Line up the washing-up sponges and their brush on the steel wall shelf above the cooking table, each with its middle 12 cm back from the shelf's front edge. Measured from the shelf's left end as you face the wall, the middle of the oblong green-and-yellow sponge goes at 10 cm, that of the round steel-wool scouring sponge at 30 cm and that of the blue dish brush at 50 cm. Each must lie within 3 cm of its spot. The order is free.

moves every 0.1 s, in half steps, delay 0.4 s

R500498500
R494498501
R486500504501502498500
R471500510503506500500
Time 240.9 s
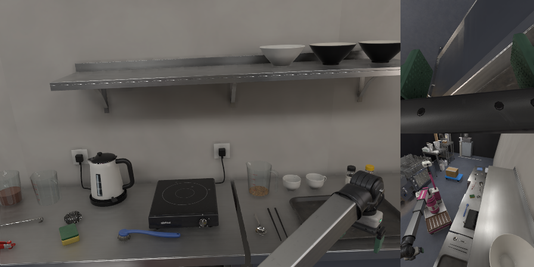C519 R611663459500600500429500571094e592622446

R456500513503510500500
R436500516504512498500
R418502519505516497500
R403504525505518497500
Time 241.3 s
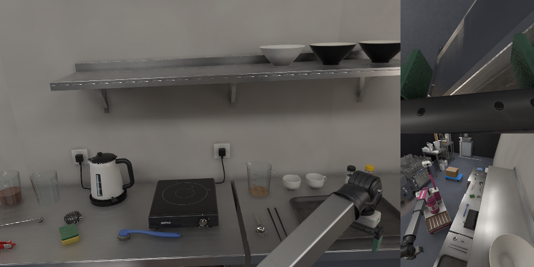C519 R609664460501600501430500571094e590622446

R397504530507520498500
R394504533507520498500
R395502532508522499500
R393500532507522501500
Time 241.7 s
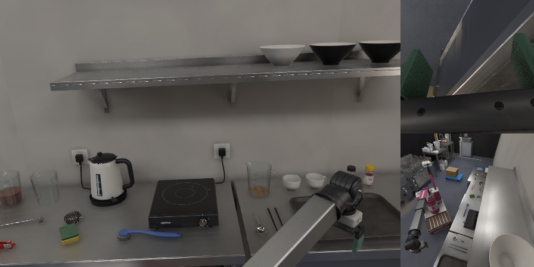C519 R596664463502600504437499578094e578623447

R393498532509520502500
R393498532509520502500
R393500532509520502500
R394502530509522502500
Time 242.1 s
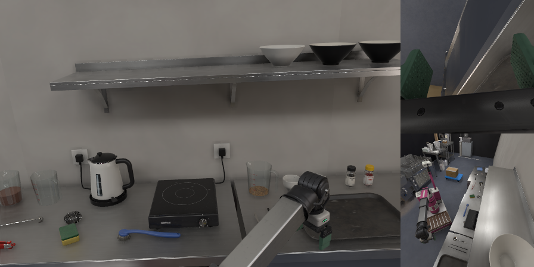C519 R575665470505600508449496586094e558624450

R394502530509522502500
R391504531509520505500
R392506529509520505500
R395506529509520505500
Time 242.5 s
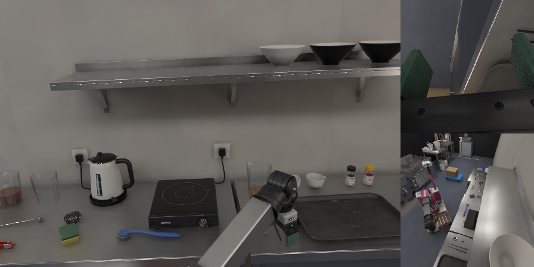C519 R553665477505599513462490592094e537625453

R395502529509520505500
R397500530509520507500
R395500532509520507500
R396502534509520507500
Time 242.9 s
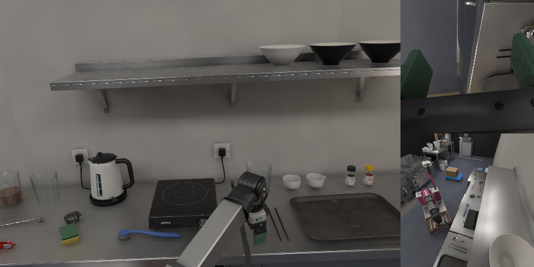C519 R531666483506598518476484596094e517627455

R395504532509520507500
R397504530508520509500
R394502530508520509500
R391498531508520509500
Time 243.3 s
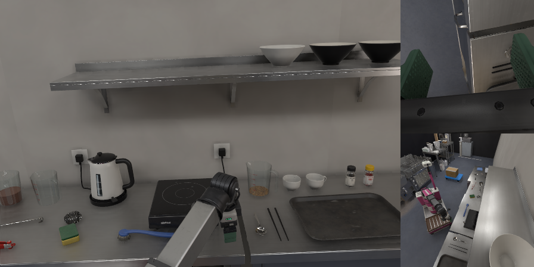C519 R508667490505597524493477597094e493629459

R391496531510520510500
R390498532508520512500
R388502531507518513500
R389502529507518513500
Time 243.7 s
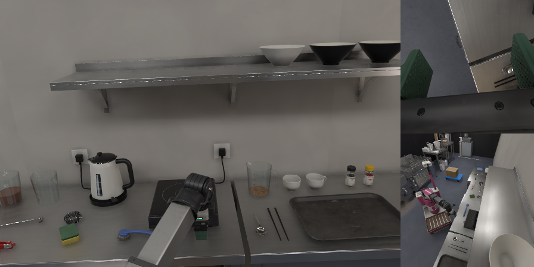C519 R489668496503596528506472596094e479630461

R391502528507520513500
R393500528507520513500
R393500528507518513500
R395502529506518515500
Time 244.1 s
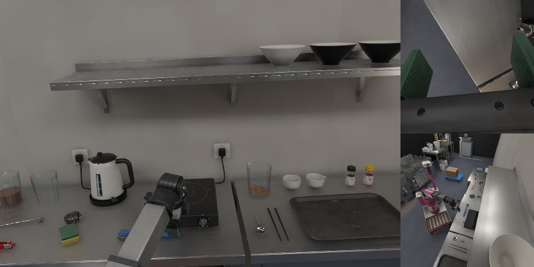C519 R466668502500594533522468592094e460631464

R392502529506518515500
R393502532505518517500
R394502530505518517500
R395502532505518517500
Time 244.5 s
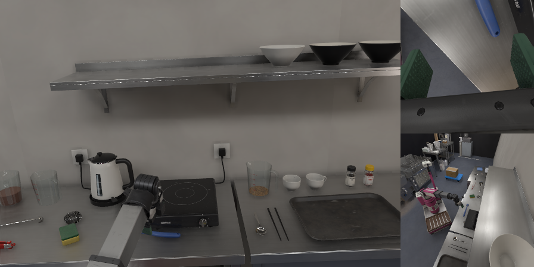C519 R442669509496592538539466586094e438633467

R395498529505518517500
R392498529503518518500
R393500528503518518500
R392502529502518520500
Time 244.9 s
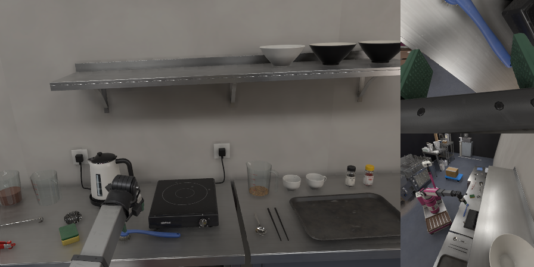C519 R423670514492591541551468580094e425634471

R394502530502518520500
R393500532502516520500
R392500529502516520500
R392500526501516521500
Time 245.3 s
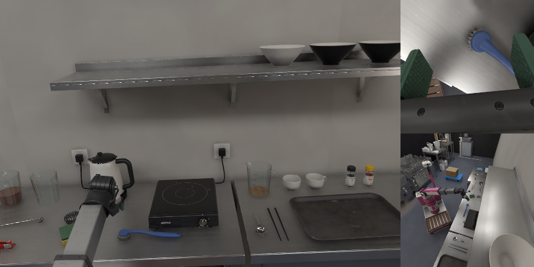C519 R401670520488589545565473571094e408635475

R393500525498516522500
R398500526499516520500
R403498525499516520500
R416498522499514517500
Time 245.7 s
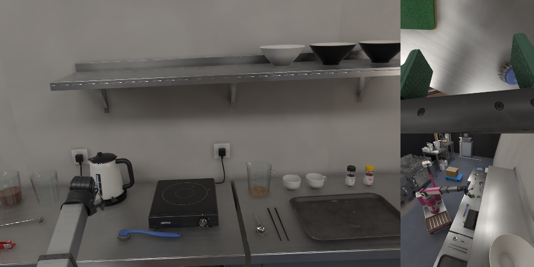C519 R379671527482586548576482563094e391637479

R428498519499510514500
R448498514498506512500
R467498509498504509500
R485496503
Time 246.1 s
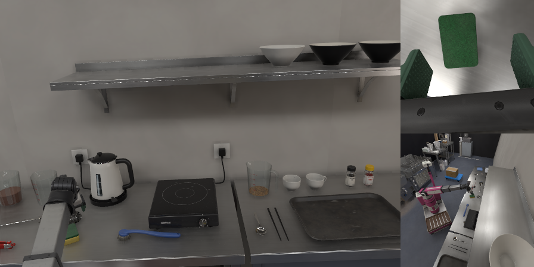C519 R358671532475583549584493553094e375638484

R494496501
hold
hold
hold
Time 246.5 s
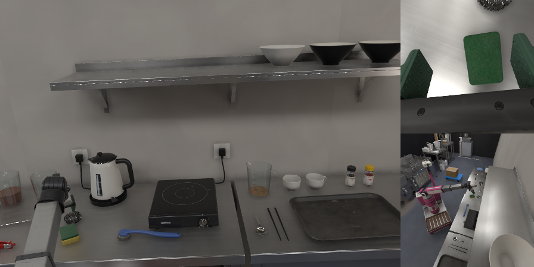C519 R348672535472582550587500549094e366639487

hold
R504496498
hold
R504496498
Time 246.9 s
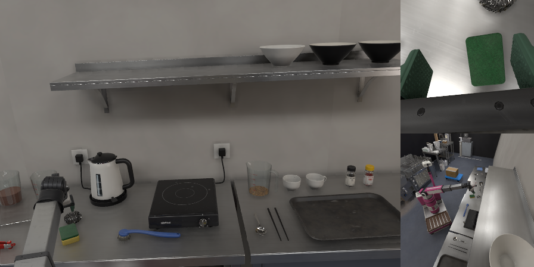C519 R348672535472582550587500550094e366639487

R503496500
hold
hold
R503500500
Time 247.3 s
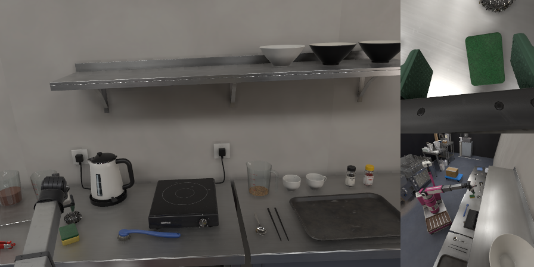C519 R348671535472582550587500550094e366639487

R506504499502500501500
R510512500503502502500
R513518500503502502500
R516526500505500504500
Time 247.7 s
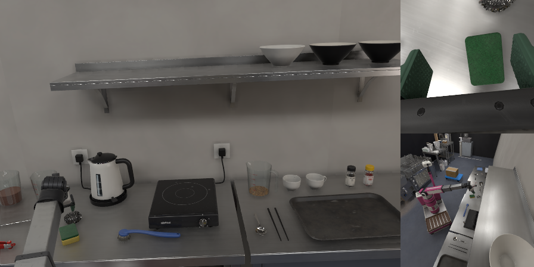C519 R348671535472582550587500550094e366639487

R517532501506500502500
R520538501507502503500
R519544502507502503500
R516546502505500504500
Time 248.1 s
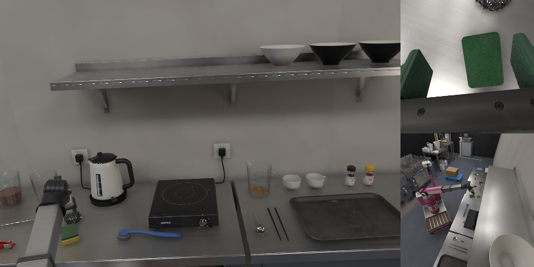C519 R350675535471581551587500549094e367641487

R510546500503500502500
R506544499
R504542498
R503536500
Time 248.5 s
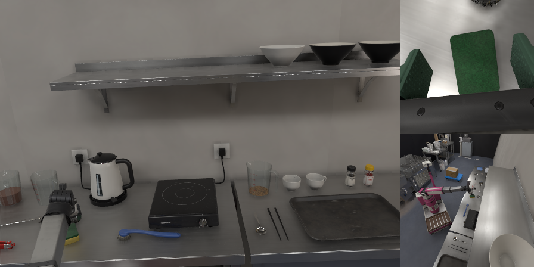C519 R353683536470578555588500548094e371650485

R501528498
R501518498
R501510498
R501504498
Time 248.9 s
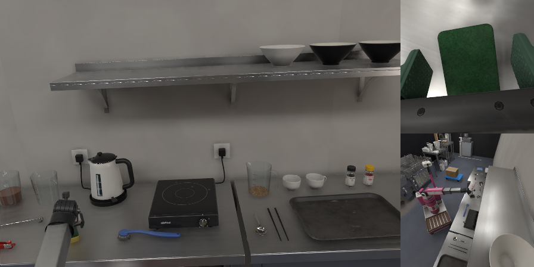C519 R354694536469577556588500548094e373661484

hold
R503498500502500501496
R503496500
R503496500500500500496
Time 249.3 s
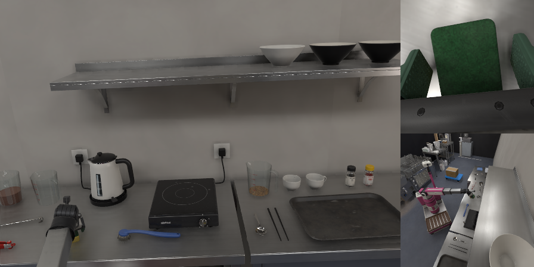C519 R354696536469577556588500548094e373663484

hold
R501498498500500500496
R501498498
R501496498500500500496
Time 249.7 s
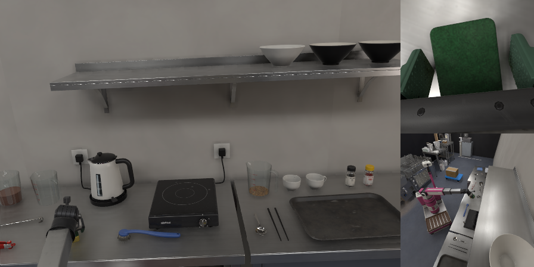C519 R354697536469577556588500548086e373664484

hold
R503498500500500500496
hold
R502498501500500500496
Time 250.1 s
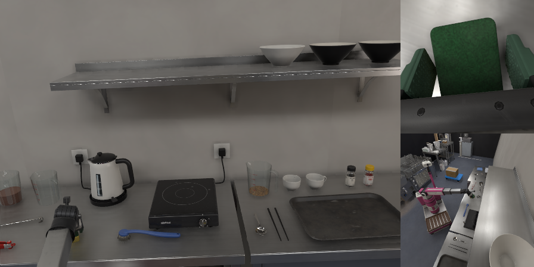C519 R354697536469577556588500548078e373664484

R500496500
R501496498500500500496
hold
R503496500500500500496
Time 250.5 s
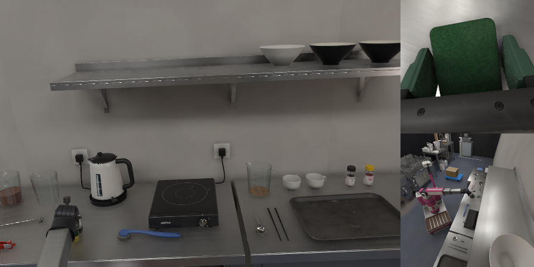C519 R354697536469577556588500548070e373664484

hold
R501498498500500500496
R501498498
R501498498502500501496
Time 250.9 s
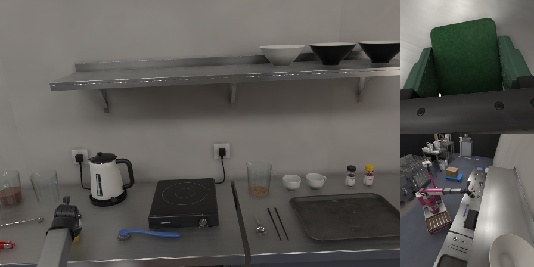C519 R354697536469577556588500548063e372663484

hold
R503498500500500500496
hold
R503498500500500500496
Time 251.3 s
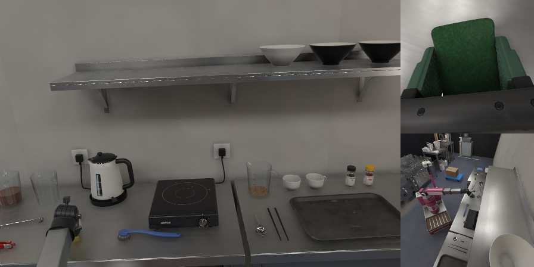C519 R354697536469577556588500548058e372663484

R501498498
R501498498500500500496
hold
hold
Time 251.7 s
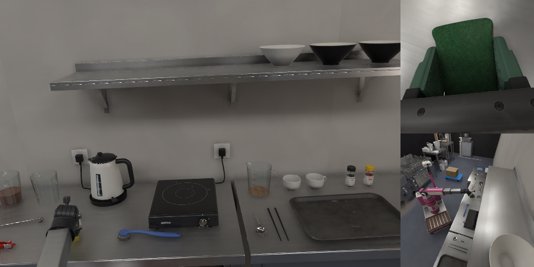C519 R354697536469577556588500548054e373663484

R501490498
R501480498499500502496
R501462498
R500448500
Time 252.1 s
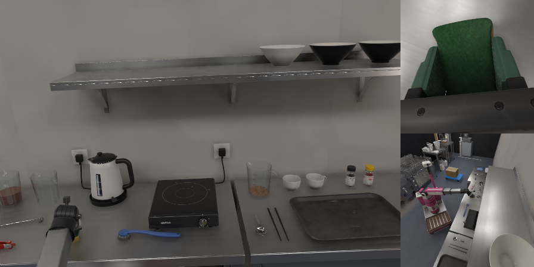C519 R354697536469577556588499548053e372663484

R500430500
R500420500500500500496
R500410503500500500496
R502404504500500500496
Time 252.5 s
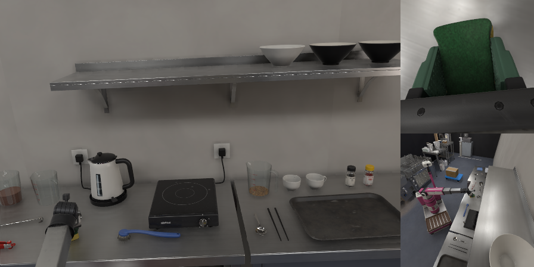C519 R354692535469577556588500548051e373660484

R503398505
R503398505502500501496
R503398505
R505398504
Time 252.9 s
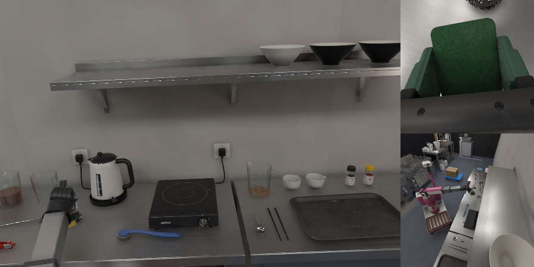C519 R353674536469577556588500548064e372643485

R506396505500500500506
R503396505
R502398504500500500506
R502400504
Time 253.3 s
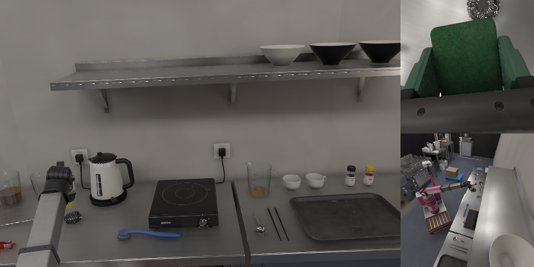C519 R354656537469577556588500548065e372630486

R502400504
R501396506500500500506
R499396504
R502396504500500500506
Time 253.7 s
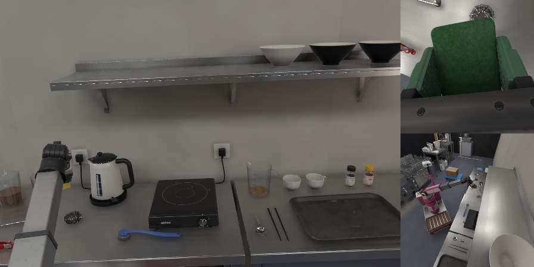C519 R354636538469577556588500548062e373611488

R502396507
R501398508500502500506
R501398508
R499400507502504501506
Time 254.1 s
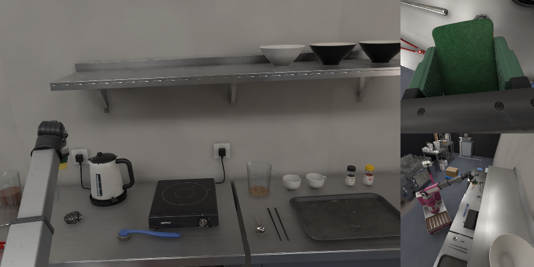C519 R354616539469577556588500548055e372593490

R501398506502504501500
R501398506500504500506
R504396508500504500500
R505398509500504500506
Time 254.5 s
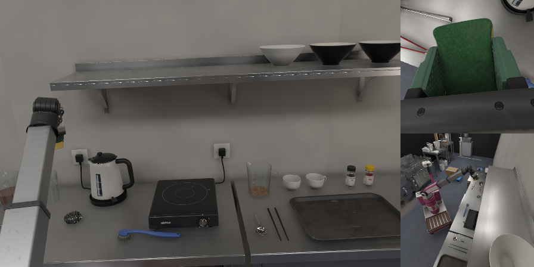C519 R354593541470577557588500547052e371569492

R507398508
R505400507500502500506
R503398505500504500500
R504400508
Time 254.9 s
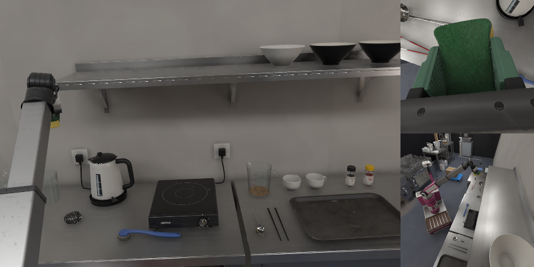C519 R353575542472577557590500544049e371555494

R505400517500504500500
R508404529500504500500
R512412546500504500500
R517422559500504500500
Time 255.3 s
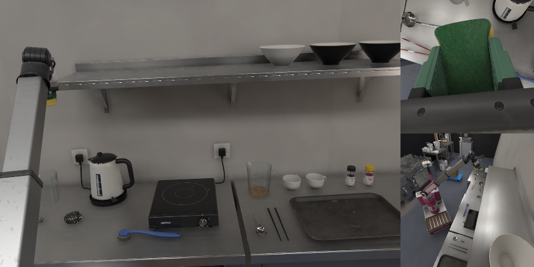C519 R354553544473577558591500542047e370532497

R521440576
R524458586502504501500
R526478592502504501500
R526492595500504500500
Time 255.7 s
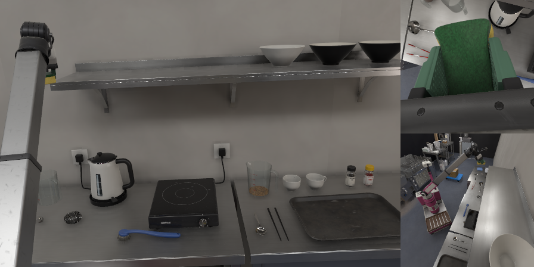C519 R355537550475577558592500540047e370518502

R528504597500504500500
R528508597500504500500
R529508592500504500500
R530508591500504500500
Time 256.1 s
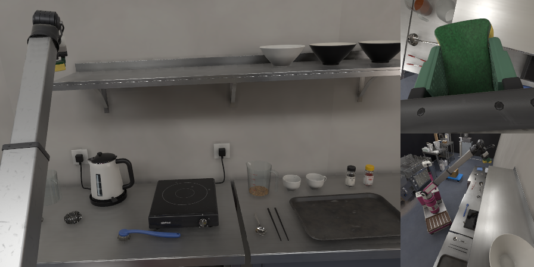C519 R359530568476577559593500538047e373509518

R528510587500504500500
R526508582
R523504570502502501500
R519504556502502501500
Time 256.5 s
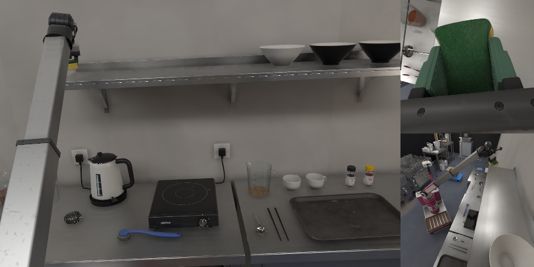C519 R365532587477577559593500536047e377510536

R514500537500502500500
R508498522500502500500
R505498509
hold
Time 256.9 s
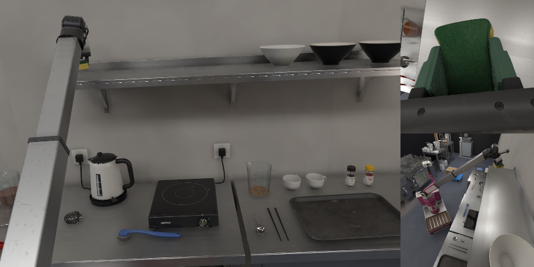C519 R369535603478577560594500534047e381511552

hold
R502496497
hold
hold
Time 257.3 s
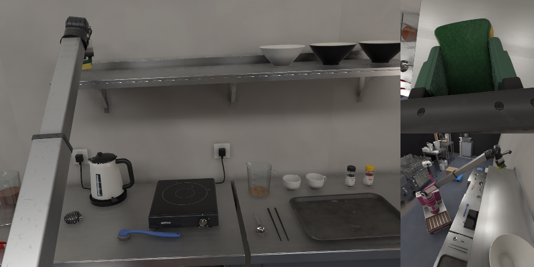C519 R370535608479577560594500533047e382512558

hold
R504500498
R504502498
R502506497
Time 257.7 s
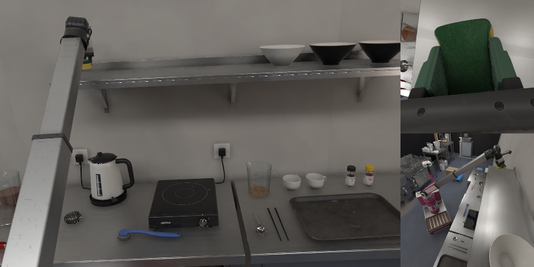C519 R370535607479577560594500533047e382512558

R501508498
R502508497
R504508498
R504508495
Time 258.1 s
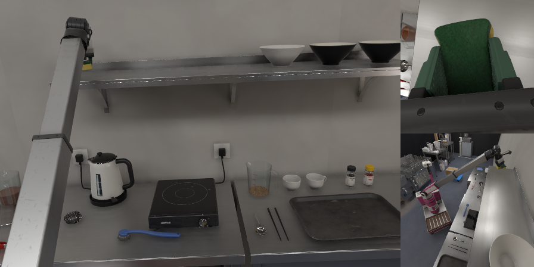C519 R370536607479577560594500533047e382513558

R502508497
R502508497
R504510498
R504510498
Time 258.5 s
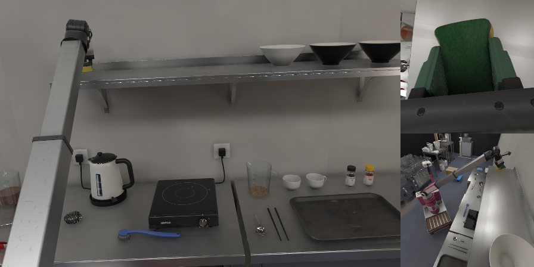C519 R370538607479577560594500533047e382515557

R502508497
R502506497
R505506497
R505508497
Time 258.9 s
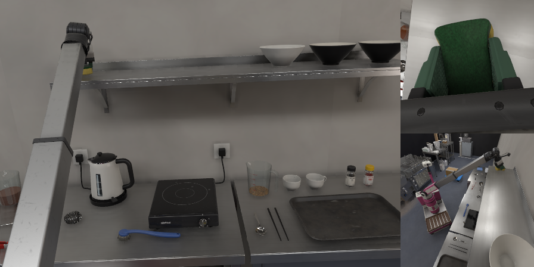C519 R371541607479577560594500533047e383518557

R504508495501500498500
R502508497
R502508497
R503496500
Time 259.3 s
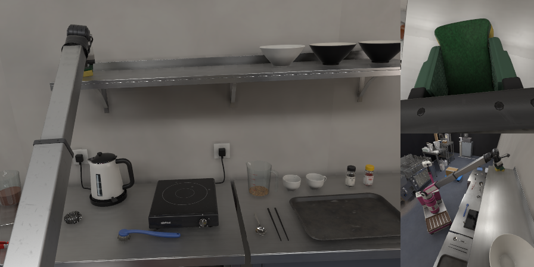C519 R371543606479577560594500533047e383519557

hold
hold
hold
hold
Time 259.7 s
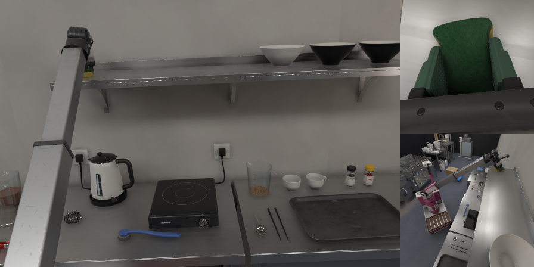C519 R371544606479577561594499533048e383521556

hold
R503498500500500500540
R503498500500500500540
R503498500500500500540
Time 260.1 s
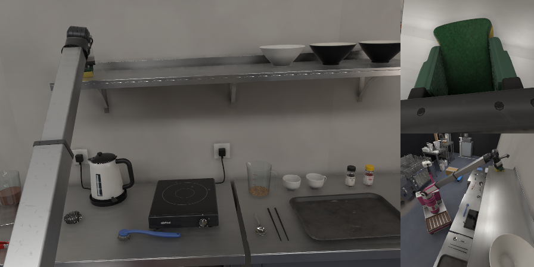C519 R371544606479577560594500533048e383520556

R501496498502500501521
hold
hold
hold
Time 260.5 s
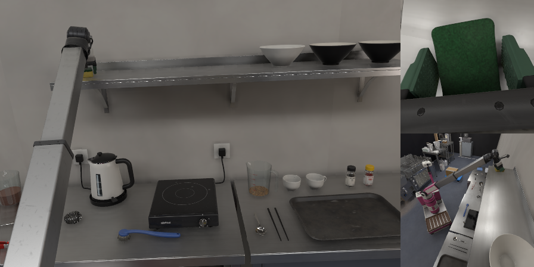C519 R371544606479577560594499533087e383520556

R505492494
R507484488
R513470477
R516456467
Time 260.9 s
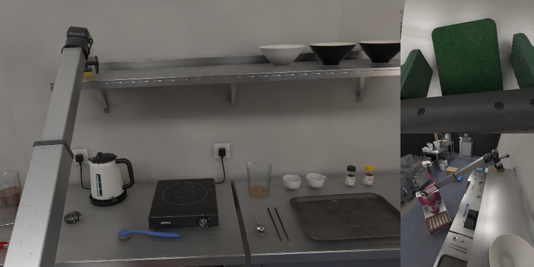C519 R371544606479576561594500533094e382521556

R518446458
R515444456
R512454463
R509468476
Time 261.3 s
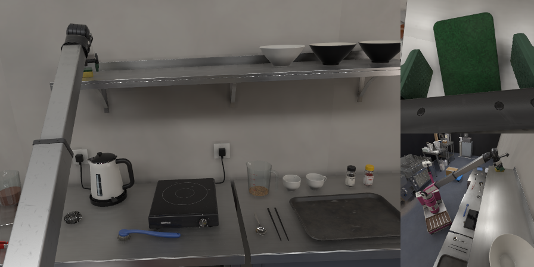C519 R372540604479576561594500533094e383518554

R507482488
hold
hold
hold
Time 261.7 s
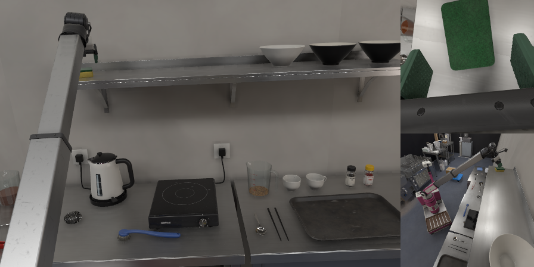C519 R374531596479576561594500533094e386509547

R506496489
R511496480
R519496464
R525496453
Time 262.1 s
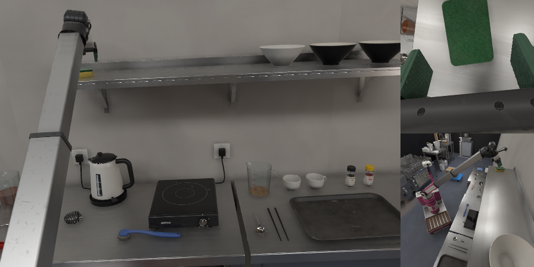C519 R375530595479576561594500533094e386508546

R534496435
R541496423
R546496411
R545496405
